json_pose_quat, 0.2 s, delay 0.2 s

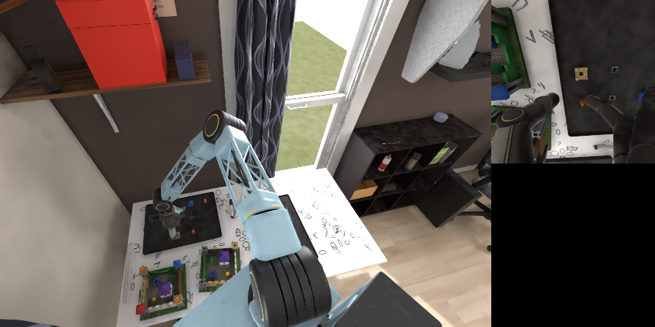R 681 88 128, -1 -1 -100, 85 -53 0, 47, tips 0 -38 175, 30 123 158, 0 33 177, -30 124 157. Base. Camera 3 153 1230, 55 -43 -72, -62 -79 0
{"arm": {"position": [0.681, 0.088, 0.128], "rotation": [0.002, 0.874, 0.486, -0.006], "gripper": 0.047, "thumb": [0.000, -0.038, 0.175], "index": [0.030, 0.123, 0.158], "middle": [0.000, 0.033, 0.177], "ring": [-0.030, 0.124, 0.157]}, "base": [0.000, 0.000, 0.000]}

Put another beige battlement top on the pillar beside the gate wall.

{"arm": {"position": [0.713, 0.104, 0.087], "rotation": [0.003, 0.835, 0.550, -0.003], "gripper": 0.049, "thumb": [0.000, -0.037, 0.175], "index": [0.030, 0.125, 0.156], "middle": [0.000, 0.035, 0.178], "ring": [-0.030, 0.126, 0.156]}}
